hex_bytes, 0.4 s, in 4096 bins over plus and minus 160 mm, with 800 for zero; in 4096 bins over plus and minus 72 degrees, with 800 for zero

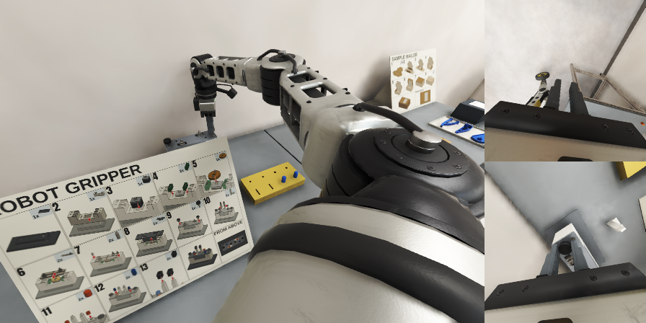R -114 373 609, 0 100 0, 12 0 -99, 24. L -565 273 -299, 1 100 0, -52 1 85, 18. Base. Head -55 41. Camera 506, 0 66 75, 100 0 0

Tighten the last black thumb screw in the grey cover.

8008008008007FC805A65800800800800800800D70800800800800800
